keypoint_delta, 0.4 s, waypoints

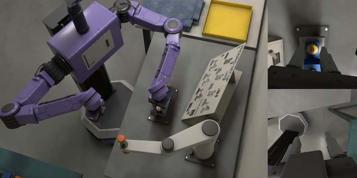R -295 1299 526, 0 100 0, -31 0 -95, 64. L -17 1436 623, 0 100 0, -87 0 49, 40. Base. Camera 2361, -9 89 46, 99 10 0

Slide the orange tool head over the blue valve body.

R568363420497500491503500507 L520415605494501484507501518 B500500500
